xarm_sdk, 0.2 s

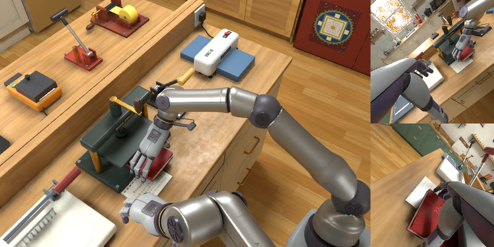R 634 -112 37, 10 -1 -99, 13 99 0, 106, tips 17 -26 127, 30 131 127, 6 129 130, -19 129 126. L 449 176 290, 0 0 -100, -97 23 0, 106, tips 17 12 136, 28 -115 137, 6 -116 138, -18 -116 134. Camera 238 449 1070, 28 -57 -77, -90 -44 0
right.set_servo_cartesian([633.8, -111.5, 37.5, 180.0, 5.9, 172.3])
right.set_gripper_position(850)
right.move_thumb(16.7, -26.2, 127.4)
right.move_index(30.2, 130.6, 127.0)
right.move_middle(5.5, 129.3, 129.9)
right.move_ring(-19.0, 128.8, 125.8)
left.set_servo_cartesian([448.7, 176.3, 290.0, -180.0, 0.0, -103.4])
left.set_gripper_position(850)
left.move_thumb(16.6, 12.1, 135.8)
left.move_index(28.4, -114.9, 137.3)
left.move_middle(5.5, -115.6, 137.8)
left.move_ring(-17.6, -116.0, 133.8)

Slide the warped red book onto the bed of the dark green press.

right.set_servo_cartesian([633.7, -111.3, 37.2, 180.0, 5.9, 172.3])
right.move_thumb(16.8, -25.6, 127.4)
right.move_index(30.3, 127.9, 128.8)
right.move_middle(5.5, 129.3, 130.0)
right.move_ring(-19.0, 128.9, 126.4)
